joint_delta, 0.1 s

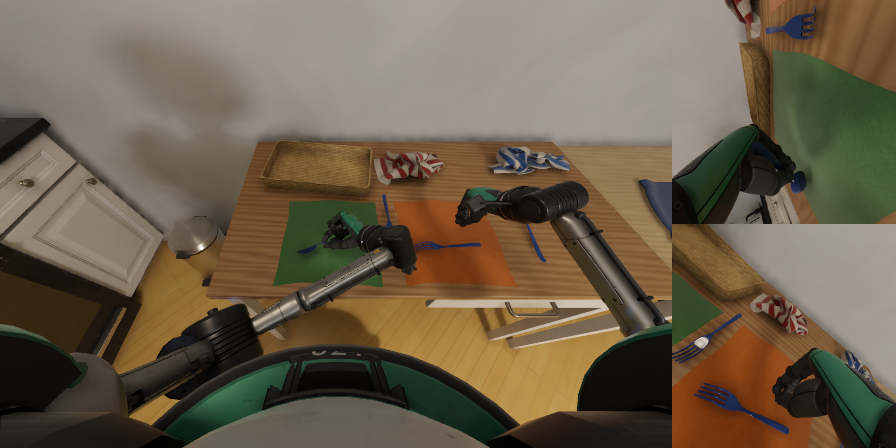R joints -8 44 4 122 34 -70 20, 431 -325 915, 0 0 -100, 100 0 0, 0, tips 15 43 124, 23 50 125, 6 50 125, -10 42 56, -22 42 51. L joints 25 -5 -62 85 -39 -111 22, 395 19 870, -3 79 -62, -99 6 13, 0, tips 15 -40 124, 23 -48 125, 6 -52 125, -10 -42 57, -22 -42 52. Torso joints 330. Base. Head 0 52. Camera 95 0 1377, 58 0 -82, 0 -100 0

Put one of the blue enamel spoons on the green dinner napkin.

R501500500500500499500500t501509497i499495498m500496498r500500500l501499501 L510506487490519500518501t501491497i500502499m500503498r500500500l500500500 B500500500 E500500
